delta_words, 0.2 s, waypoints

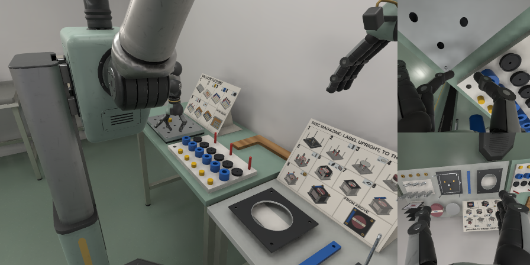R 312 123 400, 0 100 0, -50 0 87, 126, tips 0 -75 145, 23 74 147, 0 74 147, -23 74 147. L -121 557 1163, 0 100 1, 97 1 -25, 37, tips 0 29 144, 23 -103 129, 0 -26 146, -23 -101 130. Base. Camera 622, 0 45 89, 100 -1 0

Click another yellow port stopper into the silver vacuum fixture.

R right 0 L right 23 up 2 near 92 tipnear 1 cw 1 close 1t500500500i500500500m500499500r500498498 B500499500
